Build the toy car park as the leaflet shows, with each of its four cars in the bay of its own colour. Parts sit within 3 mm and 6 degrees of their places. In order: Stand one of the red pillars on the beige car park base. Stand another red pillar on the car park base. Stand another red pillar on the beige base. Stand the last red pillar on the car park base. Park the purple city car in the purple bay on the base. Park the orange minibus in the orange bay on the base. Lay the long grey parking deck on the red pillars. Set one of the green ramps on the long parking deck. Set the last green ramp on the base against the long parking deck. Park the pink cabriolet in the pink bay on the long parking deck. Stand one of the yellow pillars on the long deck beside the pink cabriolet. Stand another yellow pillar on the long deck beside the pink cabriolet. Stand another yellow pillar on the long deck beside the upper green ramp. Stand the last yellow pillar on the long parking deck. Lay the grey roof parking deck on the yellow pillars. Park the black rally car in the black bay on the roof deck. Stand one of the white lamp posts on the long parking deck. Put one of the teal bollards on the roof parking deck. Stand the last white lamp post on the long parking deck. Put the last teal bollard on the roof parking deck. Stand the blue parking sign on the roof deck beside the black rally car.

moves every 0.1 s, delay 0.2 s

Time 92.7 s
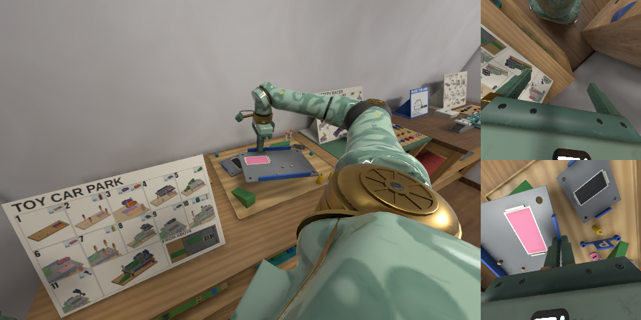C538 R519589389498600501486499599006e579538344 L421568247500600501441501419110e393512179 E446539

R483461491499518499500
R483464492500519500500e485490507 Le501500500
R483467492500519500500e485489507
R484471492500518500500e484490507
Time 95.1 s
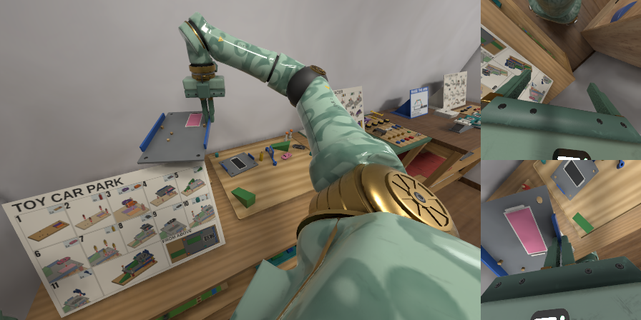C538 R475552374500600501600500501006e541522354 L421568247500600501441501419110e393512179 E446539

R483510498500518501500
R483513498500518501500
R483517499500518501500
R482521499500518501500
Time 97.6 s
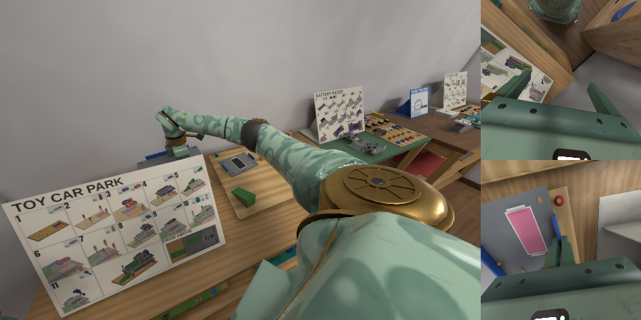C538 R445605374500600500546500411006e513552350 L421568247500600501441501419110e393512179 E446539

R501499494499499501500
R501499494
R501499494500500502500
R501499494
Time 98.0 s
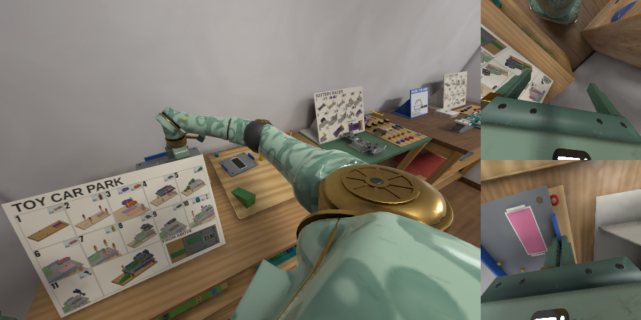C538 R445605371499600500547500412006e515553351 L421568247500600501441501419110e393512179 E446539

R502500494
R501500494
R501500495500500501500
R501500495501500502500
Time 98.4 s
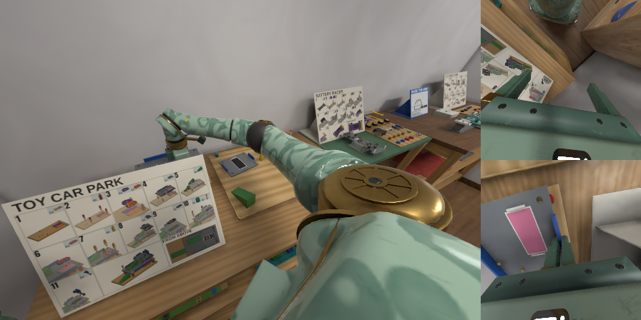C538 R446606369498600500547501412006e517554351 L421568247500600501441501419110e393512179 E446539

R501501496
R501503497500500501500
R501504498
R500504499
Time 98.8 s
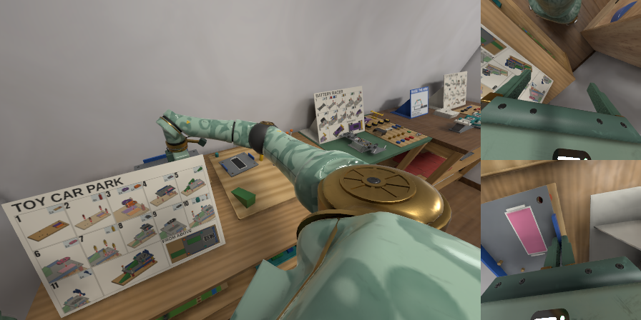C538 R446606367496600500547502412006e519555352 L421568247500600501441501419110e393512179 E446539

R500504500
R500505500
R500505500
R500504500
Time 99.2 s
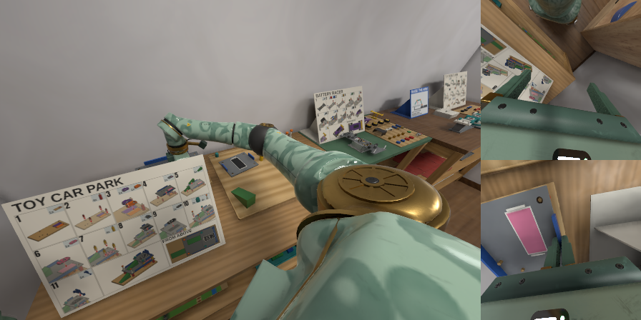C538 R446609367496600499547501412006e519556351 L421568247500600501441501419110e393512179 E446539

R501504500
R501504499
R500503499
R500500500
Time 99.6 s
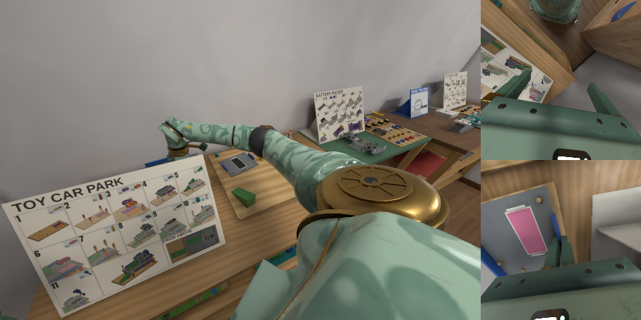C538 R446611367496600499547501412006e519558351 L421568247500600501441501419110e393512179 E446539

hold
R500500500
R500501500500500500510
R500501500500500500508
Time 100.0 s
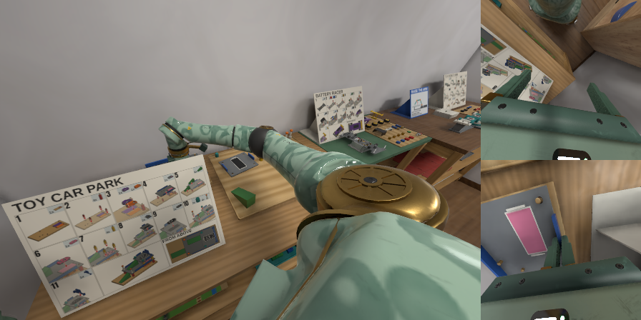C538 R446612367496600500547501412006e519558351 L421568247500600501441501419110e393512179 E446539

hold
hold
hold
R503492501
R506482502500499500500
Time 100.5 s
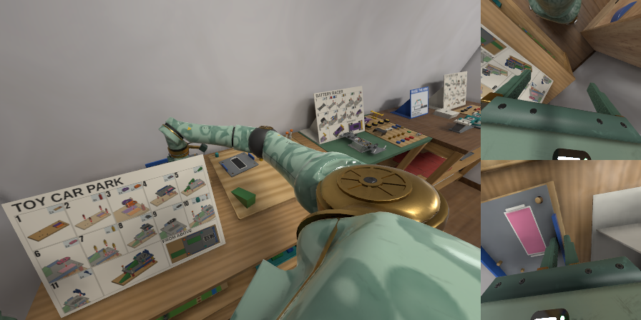C538 R446612367497600499547501412014e519558351 L421568247500600501441501419110e393512179 E446539

R517479507500490500500
R530483513500476499540
R541489516499467499540
R547494515499464498540
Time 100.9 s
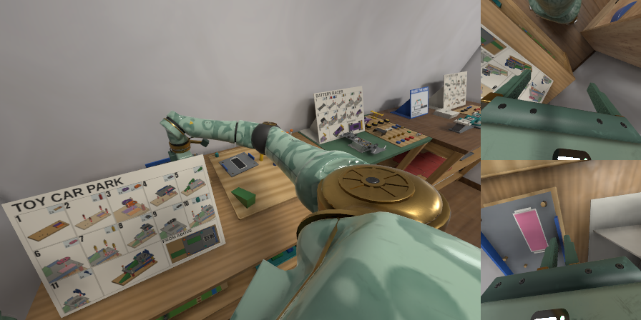C538 R449607369496600500552501415014e522555353 L421568247500600501441501419110e393512179 E446539

R548499510500464498514
R547503504500464499500
R546505497500463499500
R544505490500463499500
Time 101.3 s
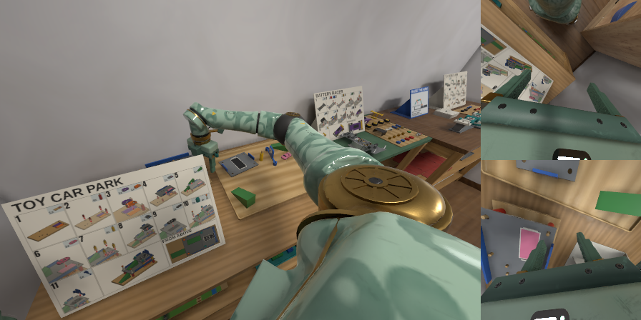C538 R468604375499600499588501452060e539550355 L421568247500600501441501419110e393512179 E446539

R542505482500464499500
R542506474500465499500
R539505470500466500500
R534505468499466500500
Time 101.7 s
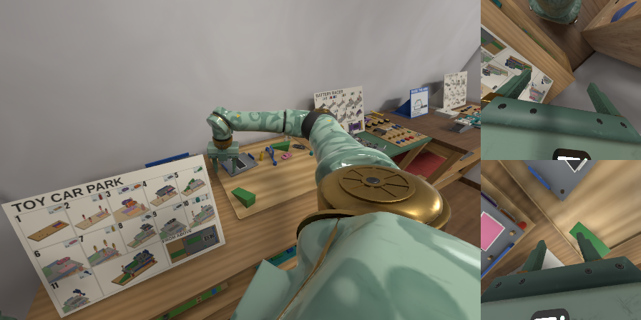C538 R487606371500600500600500505060e558546353 L421568247500600501441501419110e393512179 E446539

R527504473499471500500
R520503479500480500500
R511501487500489500500
hold
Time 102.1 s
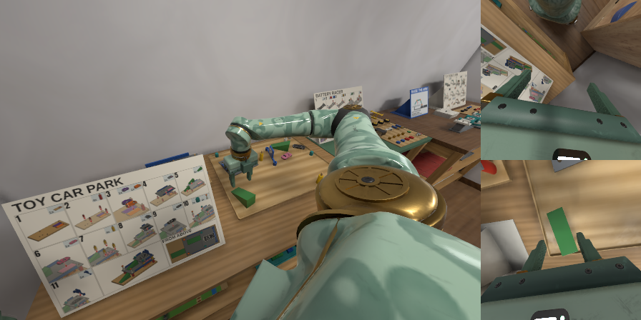C538 R502609358500600500585500552060e573542348 L421568247500600501441501419110e392512179 E446539

R500500499
hold
hold
R500506500
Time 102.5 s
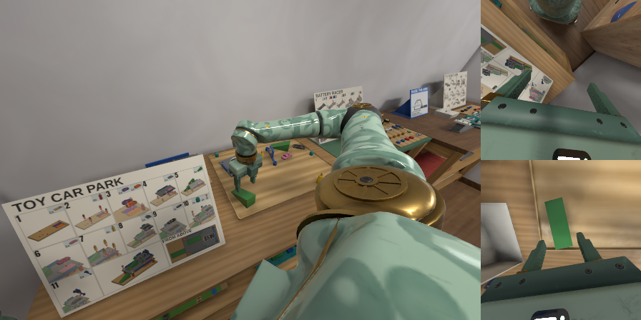C538 R505609355500600500580500560060e576541346 L421568247500600501441501419110e393512179 E446539

R500516499499499500500
R501525499
R501529499
R500525499
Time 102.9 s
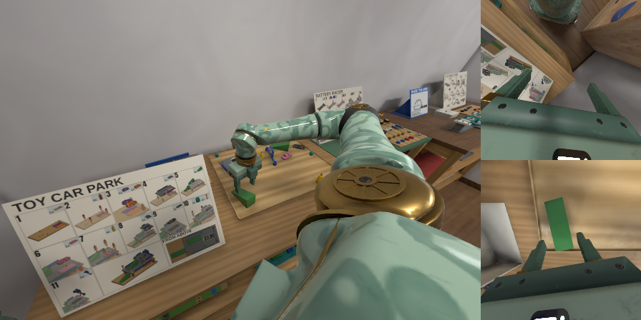C538 R505613355500600500580500560060e575542347 L421568247500600501441501419110e393512179 E446539

R500517500
R501511500
R501508499
R500506500
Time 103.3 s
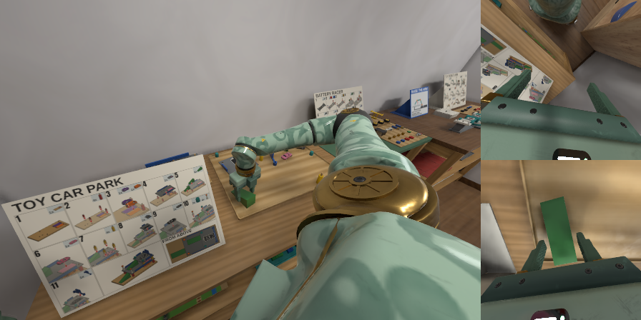C538 R505624355500600499580501561060e573545347 L421568247500600501441501419110e393512179 E446539

R500503500
R500501500
hold
hold
